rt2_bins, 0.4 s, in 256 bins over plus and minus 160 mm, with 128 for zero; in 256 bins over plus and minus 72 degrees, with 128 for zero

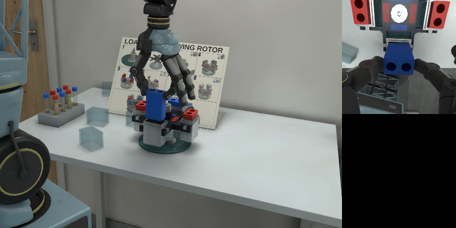R 526 39 195, 0 1 -100, 30 -95 -1, 46, tips 0 -36 176, 30 95 177, 0 33 178, -30 95 176. Base. Camera -213 -663 514, 70 61 -36, 67 -74 3

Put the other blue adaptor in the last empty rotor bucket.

0 127 128 123 127 127 127 203 128 128 128 128 128 128 128 128 128 128 128 128 128 128 128
